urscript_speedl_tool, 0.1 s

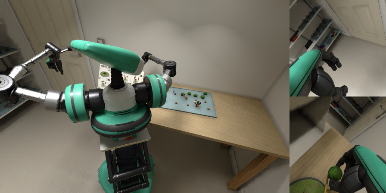R -60 692 1202, 0 100 0, -98 0 18, 19, tips 15 22 124, 15 70 126, 7 44 67, -10 42 60, -21 40 54. L -600 504 879, 0 100 0, 75 0 -66, 45, tips 15 -16 124, 24 -76 125, 6 -77 125, -10 -40 66, -21 -39 59. Base. Camera 835, 2 63 77, 100 -3 0

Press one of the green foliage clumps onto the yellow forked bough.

speedl(in_tool([-0.001, 0.002, 0.013, 0.00, 0.00, 0.00]), a=5) # right
rq_move(244) # right
set_thumb([0.009, 0.019, -0.002]) # right
set_index([0.005, -0.012, -0.011]) # right
set_middle([0.000, 0.000, 0.000]) # right
set_ring([0.000, 0.000, 0.000]) # right
set_little([0.000, 0.000, 0.000]) # right
speedl(in_tool([0.000, 0.000, 0.000, 0.00, 0.00, 0.00]), a=5) # left
rq_move(134) # left
set_thumb([0.000, 0.000, 0.000]) # left
set_index([0.000, 0.000, 0.000]) # left
set_middle([0.000, 0.000, 0.000]) # left
set_ring([0.000, 0.000, 0.000]) # left
set_little([0.000, 0.000, 0.000]) # left
set_base([0.000, 0.000, 0.00])
